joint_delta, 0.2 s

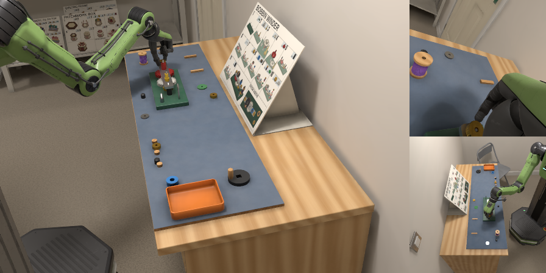R joints 34 -9 85 -82 -14, 643 -69 76, 1 -2 -100, 96 28 0, 15, tips 16 27 124, 15 70 125, 6 45 72, -10 42 63. Torso joints 700. Base. Camera -373 -1304 780, 58 60 -55, 68 -73 -6

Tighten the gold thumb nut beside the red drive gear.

R500501500500500497t486503500i513496500m500500500r500500500 B500500500
